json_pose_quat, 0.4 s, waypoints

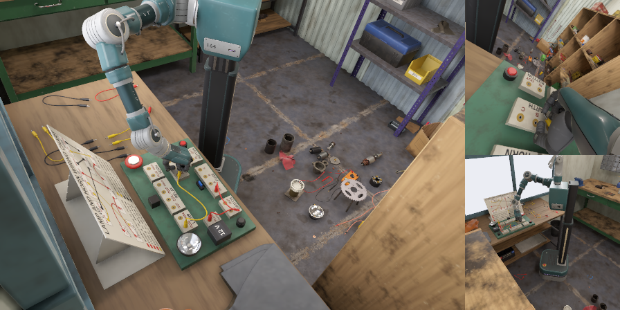R 457 -32 820, 4 3 -100, -54 84 0, 8, tips 18 31 107, 18 64 108, 7 43 74, -10 39 65, -21 39 59. Base. Camera 1211 182 1791, -67 -3 -74, -19 97 14
{"arm": {"position": [0.457, -0.032, 0.820], "rotation": [0.024, -0.284, 0.958, 0.006], "gripper": 0.008, "thumb": [0.018, 0.031, 0.107], "index": [0.018, 0.064, 0.108], "middle": [0.007, 0.043, 0.074], "ring": [-0.010, 0.039, 0.065], "little": [-0.021, 0.039, 0.059]}, "base": [0.000, 0.000, 0.000]}

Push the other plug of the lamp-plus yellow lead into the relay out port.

{"arm": {"position": [0.459, -0.030, 0.820], "rotation": [-0.104, -0.291, 0.950, -0.036], "gripper": 0.009}, "base": [0.000, 0.000, -0.001]}
